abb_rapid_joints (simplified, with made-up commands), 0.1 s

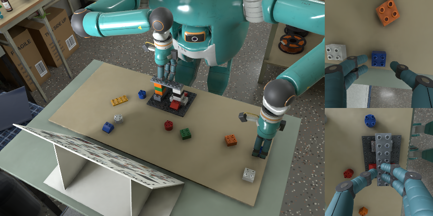R joints 114 42 -62 112 98 -100 -80, 402 -8 130, 0 0 -100, -100 7 0, 6, tips 0 -11 146, 12 12 147, -12 11 147. L joints 112 86 -90 97 101 -77 34, 526 355 52, 0 0 -100, -100 0 0, 43, tips 0 31 145, 12 -30 147, -12 -29 147. Torso joints 381. Base. Camera 1056 305 784, -59 -31 -75, -38 92 -8
T_ROB_R: MoveAbsJ [114.1,42.4,-62.2,112.2,97.8,-100.0,-80.1], v10, fine, tool0;
T_ROB_R: g_MoveTo 5.9;
T_ROB_R: Set_thumb [0.0,-11.4,145.7];
T_ROB_R: Set_index [11.5,11.9,147.0];
T_ROB_R: Set_middle [-11.5,11.4,146.9];
T_ROB_L: MoveAbsJ [112.1,86.1,-90.4,97.3,101.2,-77.4,34.3], v10, fine, tool0;
T_ROB_L: g_MoveTo 43.2;
T_ROB_L: Set_thumb [0.0,30.8,145.4];
T_ROB_L: Set_index [11.5,-29.7,146.6];
T_ROB_L: Set_middle [-11.5,-29.3,146.6];
Set_torso [381.3];
Set_base [0.0,0.0,0.0];

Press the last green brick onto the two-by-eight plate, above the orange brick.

T_ROB_R: MoveAbsJ [114.2,42.0,-62.2,111.1,97.7,-100.2,-80.7], v50, fine, tool0;
T_ROB_R: g_MoveTo 4.2;
T_ROB_R: Set_thumb [0.0,-11.2,145.9];
T_ROB_R: Set_index [11.5,10.3,146.5];
T_ROB_R: Set_middle [-11.5,10.2,146.4];
T_ROB_L: MoveAbsJ [112.0,86.1,-90.4,97.3,101.2,-77.4,34.3], v10, fine, tool0;
T_ROB_L: g_MoveTo 43.4;
T_ROB_L: Set_thumb [0.0,31.0,145.4];
T_ROB_L: Set_index [11.5,-29.0,146.6];
T_ROB_L: Set_middle [-11.5,-29.1,146.6];
Set_base [0.2,0.0,0.0];
